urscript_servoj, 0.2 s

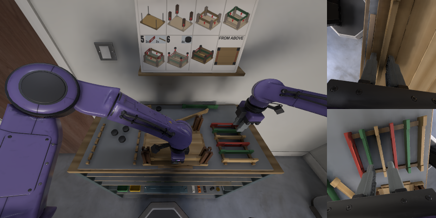R joints 158 60 18 112 -40 -88 -34, 451 -360 132, 0 0 -100, -100 2 0, 26. L joints 126 -2 58 110 -44 -61 15, 340 -58 42, 0 0 -100, 100 -2 0, 22. Torso joints 755. Base. Camera 130 -2 591, 69 -1 -72, -1 -100 0
servoj([2.7601, 1.0455, 0.3063, 1.9503, -0.7021, -1.5342, -0.5982]) # right
rq_move(183) # right
servoj([2.1953, -0.0276, 1.0059, 1.9192, -0.7601, -1.0583, 0.2697]) # left
rq_move(196) # left
set_torso([0.755])
set_base([0.000, 0.000, 0.0000])

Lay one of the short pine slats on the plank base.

servoj([2.2152, -0.0151, 1.0227, 1.9249, -0.7333, -1.0796, 0.2675]) # left
set_base([0.000, 0.000, -0.0001])
